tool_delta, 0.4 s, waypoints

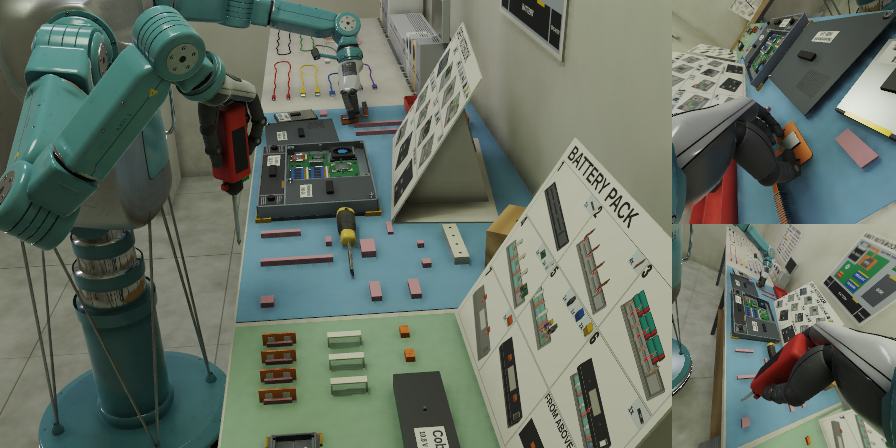R -163 386 1012, -3 99 15, 58 -10 81, 35, tips 16 13 124, 22 63 126, 3 64 125. L 11 619 1796, 9 100 1, -4 -1 100, 13, tips 17 -27 107, 17 -67 108, 6 -44 74. Base. Camera 624, -2 45 89, 100 5 0

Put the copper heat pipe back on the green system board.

R500500499500500500485t505544486i498472487m501485493 L500500505500500500497t500497500i500503500m500500500 B500500500
